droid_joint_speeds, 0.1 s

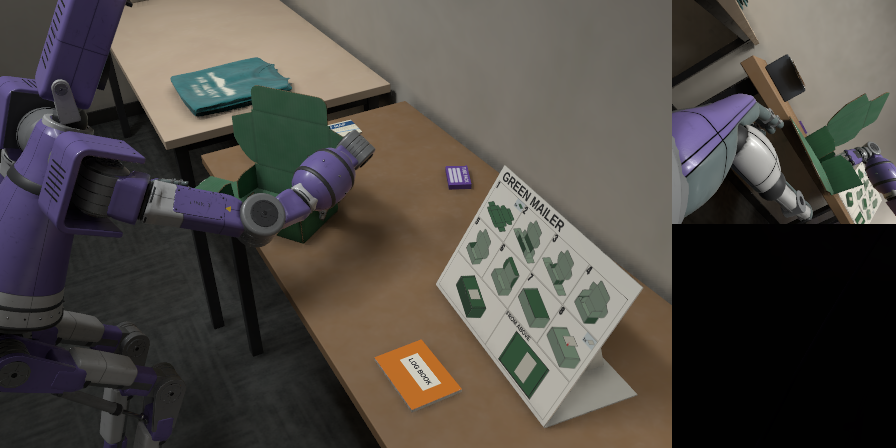R joints 92 32 -38 59 87 -106 -91, 561 -219 817, -1 0 -100, -36 93 0, 3, tips 14 39 124, 22 57 125, 5 57 124, -13 58 122. L joints 7 19 18 94 131 -64 -16, 370 221 760, 16 -98 14, -99 -16 0, 96, tips 15 12 123, 21 -106 124, 4 -106 125, -12 -107 121. Torso joints 330. Base. Camera -275 -1450 1818, 48 67 -57, 78 -62 -7

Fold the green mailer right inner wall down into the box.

[0.00, 0.00, 0.00, 0.00, 0.00, 0.00, 0.00, 1.00, 0.016, -0.005, 0.001, 0.000, 0.000, 0.000, 0.000, 0.000, 0.000, 0.000, 0.000, 0.000, 0.00, 0.00, 0.00, 0.00, 0.00, 0.00, 0.00, 0.00, 0.000, 0.000, 0.000, 0.000, 0.000, 0.000, 0.000, 0.000, 0.000, 0.000, 0.000, 0.000, 0.000, 0.000, 0.000, 0.00]
